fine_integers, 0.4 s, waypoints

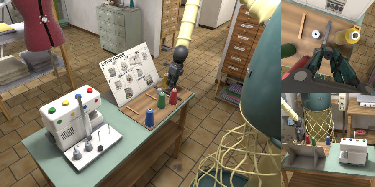R 521 -338 92, 16 -7 -99, -43 -90 0, 26. Camera 402 704 794, 24 -76 -61, -95 -30 0
52138,-33815,9208,30201,-6760,2607,2558

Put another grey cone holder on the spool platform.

60683,-21446,11359,30216,-6769,2737,1978
